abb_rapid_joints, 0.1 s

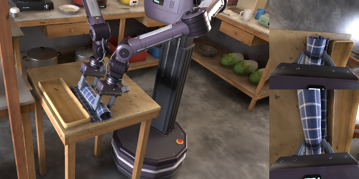R joints 80 22 -112 85 -62 -25 83, 529 -108 30, 29 -11 -95, 89 -33 31, 54. L joints 84 15 -118 72 -46 -9 39, 586 48 30, 29 -11 -95, 89 -33 31, 58. Torso joints 765. Camera 1340 706 774, -70 -47 -54, -61 78 12
T_ROB_R: MoveAbsJ [80.4,21.6,-111.7,84.7,-61.9,-24.7,82.9], vmax, fine, tool0;
T_ROB_R: g_MoveTo 54.3;
T_ROB_L: MoveAbsJ [83.6,14.9,-117.5,72.4,-46.4,-9.0,38.8], vmax, fine, tool0;
T_ROB_L: g_MoveTo 57.6;
Set_torso [765.3];

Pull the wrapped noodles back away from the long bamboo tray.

T_ROB_R: MoveAbsJ [80.4,21.8,-111.6,84.9,-61.7,-24.8,82.9], vmax, fine, tool0;
T_ROB_R: g_MoveTo 52.3;
T_ROB_L: MoveAbsJ [83.6,14.9,-117.5,72.4,-46.4,-8.9,38.8], vmax, fine, tool0;
T_ROB_L: g_MoveTo 53.6;
